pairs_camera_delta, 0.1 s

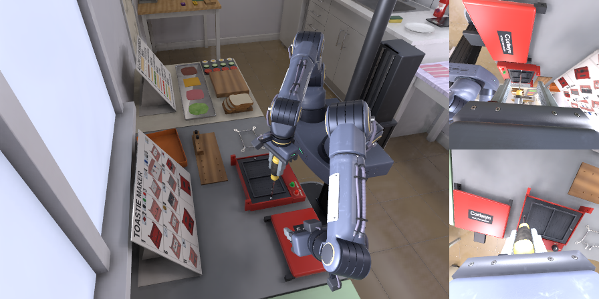R 168 62 911, 0 73 68, -55 -57 62, 29. L 203 219 762, -14 4 99, -98 15 -14, 56. Base. Camera 1691, -1 -73 -69

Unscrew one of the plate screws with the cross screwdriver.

R: position x=+1 y=+0 z=+0 grip=-29 | L: position x=+0 y=+0 z=+0 | base forward=+0 left=+0 turn_left=+0.0
